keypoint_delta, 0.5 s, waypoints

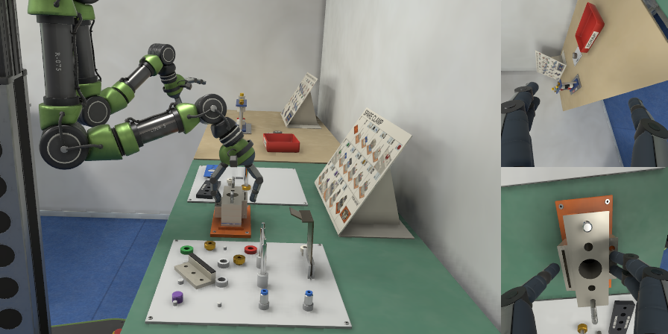R -24 408 1123, -1 100 0, -100 -1 -1, 73, tips 0 -46 145, 12 45 147, -12 45 147. L -213 256 1801, 55 50 67, -32 87 -38, 126, tips 0 75 145, 12 -74 147, -12 -74 147. Base. Camera 1282, 1 28 96, 100 -4 0

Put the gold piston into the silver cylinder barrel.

R499471500503499500503500500t500500500i500501500m500500500 L500500500 B500500500
